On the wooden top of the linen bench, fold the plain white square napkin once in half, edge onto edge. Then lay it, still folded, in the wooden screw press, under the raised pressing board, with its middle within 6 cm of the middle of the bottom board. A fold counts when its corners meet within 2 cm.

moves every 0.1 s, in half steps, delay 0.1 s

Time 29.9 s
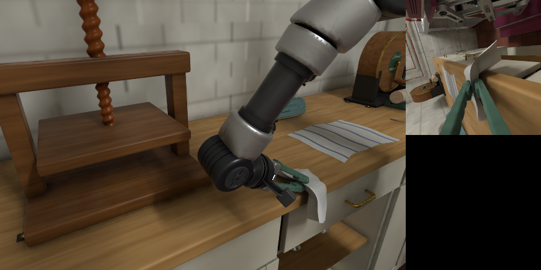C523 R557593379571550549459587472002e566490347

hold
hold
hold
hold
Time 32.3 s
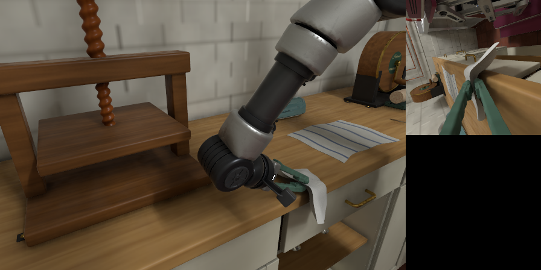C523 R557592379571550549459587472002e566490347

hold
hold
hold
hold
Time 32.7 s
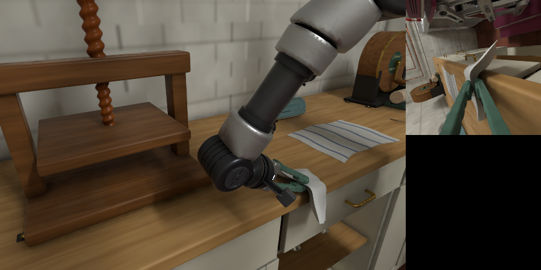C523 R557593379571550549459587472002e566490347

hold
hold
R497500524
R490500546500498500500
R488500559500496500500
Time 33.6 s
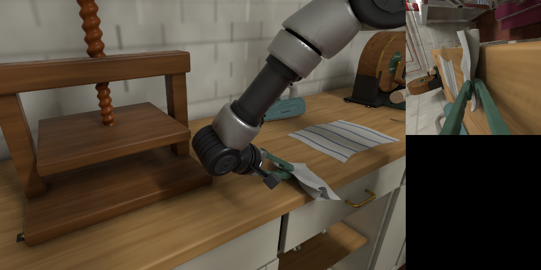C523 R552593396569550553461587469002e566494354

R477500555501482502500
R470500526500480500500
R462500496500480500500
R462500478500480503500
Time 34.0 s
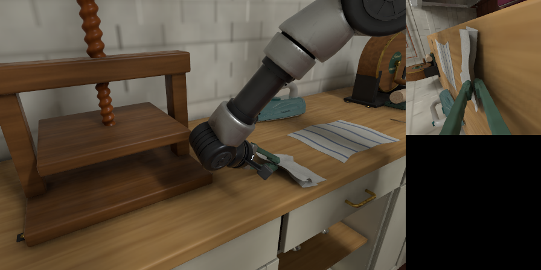C523 R546593403563550560465587465002e565496354

R471500473500484503500
R484498482
hold
hold
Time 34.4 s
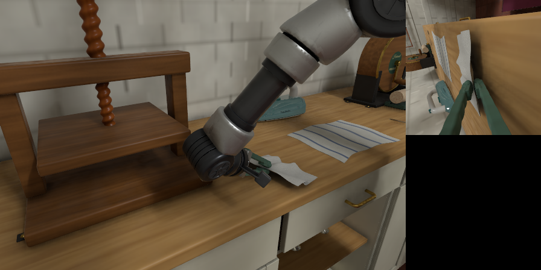C523 R540593399556550566467586462002e564496349

hold
hold
hold
hold
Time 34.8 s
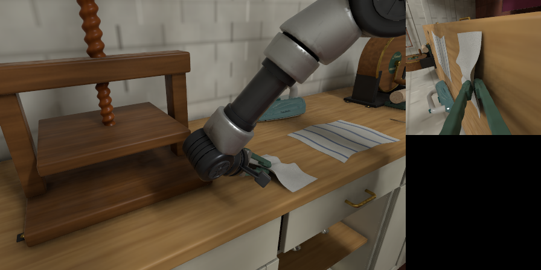C523 R540593399556550565467586462002e564496349

hold
hold
hold
hold
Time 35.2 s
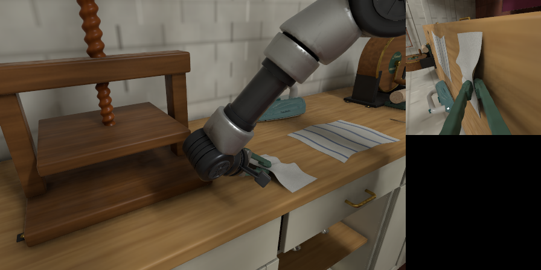C523 R540593399556550565467586462002e564496349

hold
hold
hold
hold
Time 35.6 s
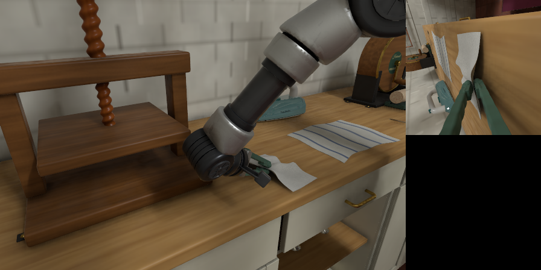C523 R540593399556550565467586462002e564496349

hold
hold
hold
hold
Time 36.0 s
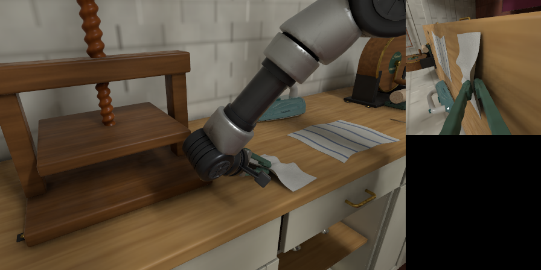C523 R540593399556550565467586462002e564496349

hold
hold
hold
hold
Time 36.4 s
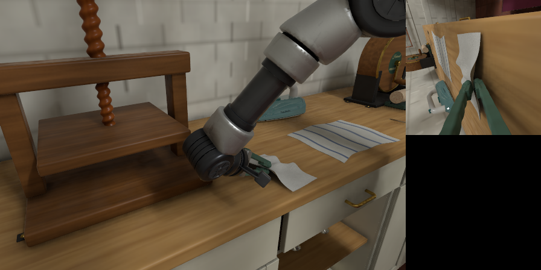C523 R540593399556550565467586462002e564496349

hold
hold
hold
hold
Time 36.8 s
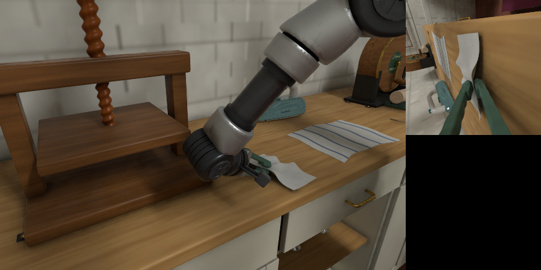C523 R540593399556550565467586462002e564496349

hold
hold
hold
hold
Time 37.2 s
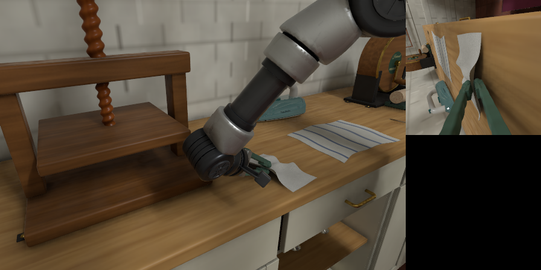C523 R540593399556550565467586462002e564496349

hold
hold
hold
hold
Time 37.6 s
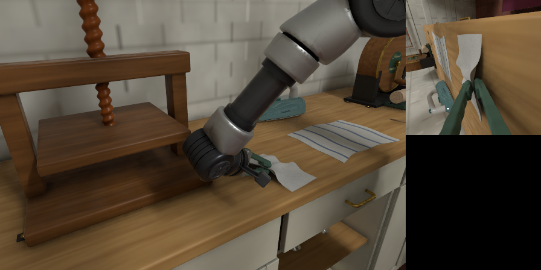C523 R540593399556550566467586462002e564496349

hold
hold
hold
hold
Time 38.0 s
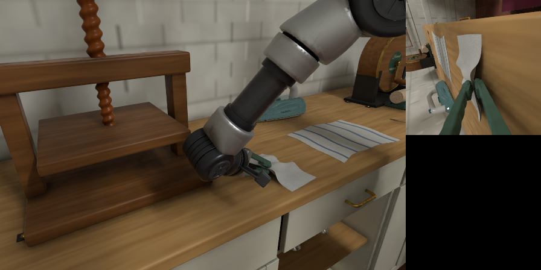C523 R540593399556550565467586462002e564496349

hold
R503498503498508504500
R501500504495520510500
R502500506492526515500
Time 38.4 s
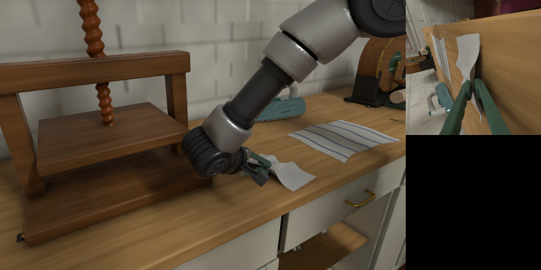C523 R540593399559553561462585463002e564496351

R502500509492530518500
R501498507492532518500
R501500504490532516500
R500500506490532519500
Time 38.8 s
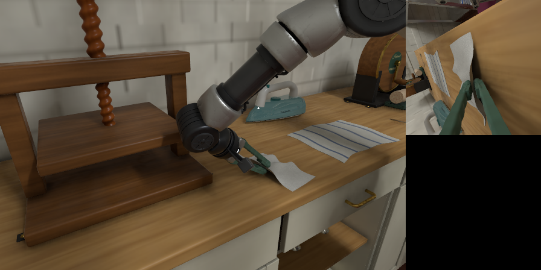C523 R539594400563563545445578468002e566496357

R500498506492532518500
R501498504492532518500
R500502503492532518500
R500500503495532518500
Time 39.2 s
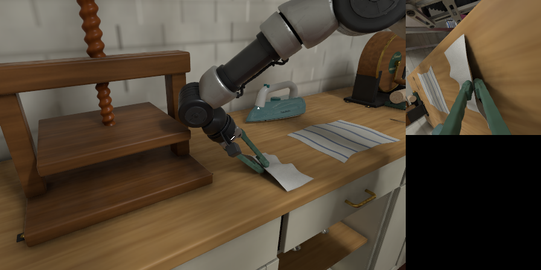C523 R538594401563574525429567480002e569496366

R498500501496532520500
R499498498496532520500
R500498500497532518500
R499500498500532518500
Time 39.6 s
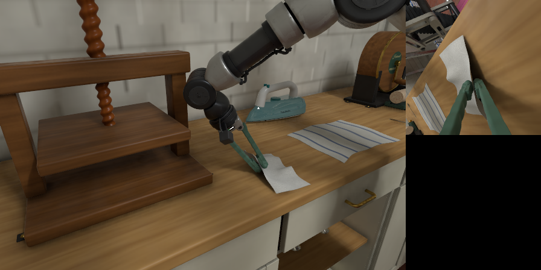C523 R537594400556583508417556497002e573493373

R499500496500532518500
R499500496502534520500
R499500496503534519500
R498500494505532517500
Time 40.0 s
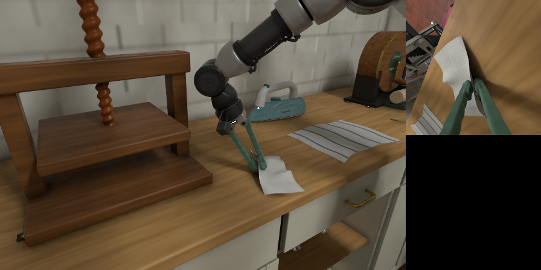C523 R536594399542590496412542523002e578485378

R498500491505532517500
R499500493505532517500
R499500493507534517500
R496500490507534517500
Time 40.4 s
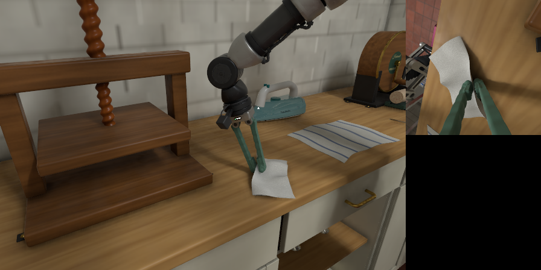C523 R536595398531595491415531543002e582480379

R495498488507532517500
R495498488506532516500
R495500488508532515500
R492500485508532515500
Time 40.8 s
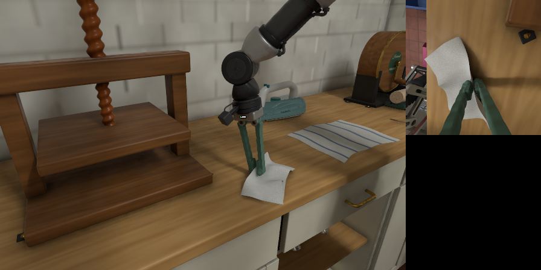C523 R534595395515599492427517567002e587471377

R489500481506532513500
R484500479508532512500
R479500476508532512500
R467500462508532509500
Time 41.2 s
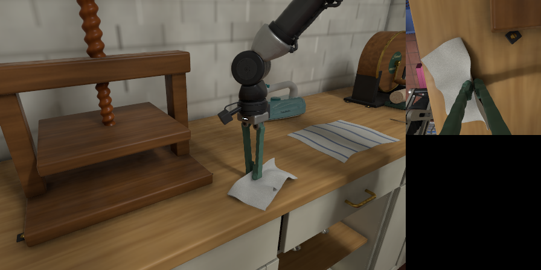C523 R530595390504600495445506583002e587466371

R453498453508532506500
R440498446505526503500
R430500444503518503500
R427500450
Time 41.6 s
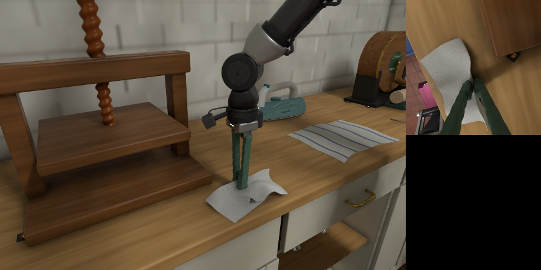C523 R517595379500600499462501593002e580469360

R426500455501502502500
R426500455
R428500457
R439500463
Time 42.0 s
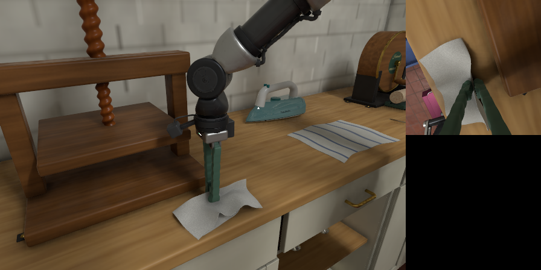C523 R500595369500600500463500593002e572478353

R452500470
R476498484
hold
hold
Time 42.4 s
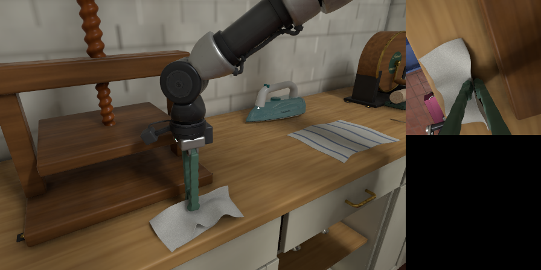C523 R492596365500600500463500593002e569483351

hold
hold
hold
hold
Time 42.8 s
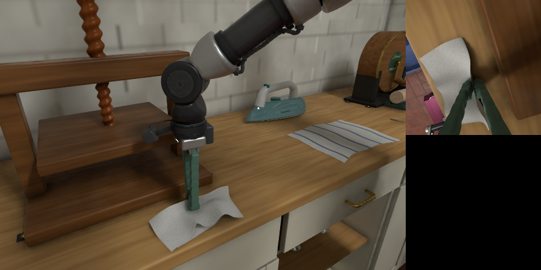C523 R493596365500600500463500593002e569483351

hold
hold
hold
hold
hold
